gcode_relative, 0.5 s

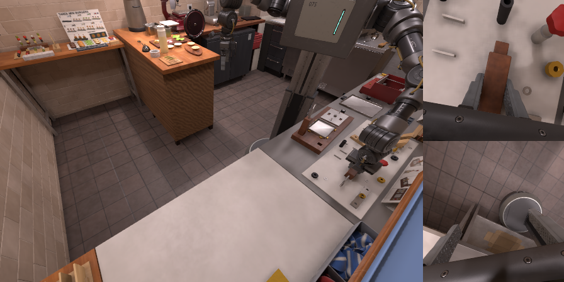R 431 -351 1186, 0 0 -100, -91 -42 0, 110. L 452 443 894, -41 10 -91, 24 97 -1, 32. Base. Camera 1270 210 1580, -56 -43 -71, -62 79 0

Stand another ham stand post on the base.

T2 G91 G1 X-7.2 Y-26.4 Z41.2 A-3.9 B-15.0 C-14.7 S0.0
